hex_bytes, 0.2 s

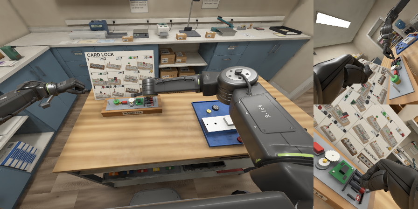R -49 463 463, 0 100 7, -9 -7 99, 0, tips 12 36 105, 20 41 105, 5 41 105, -9 35 52, -18 33 47. L -364 379 434, 59 73 34, -67 68 -30, 0, tips 29 -54 85, 17 -35 54, 4 -34 54, -8 -32 49, -19 -32 46. Base. Head -5 48. Camera 550, 0 75 67, 100 0 0

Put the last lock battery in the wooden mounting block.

7F58017D3800800800FFF8007CF81080082580C8008128098017F380A800800800800800800800800800FFF800800800800800800800800800800800800800800800800800800800800
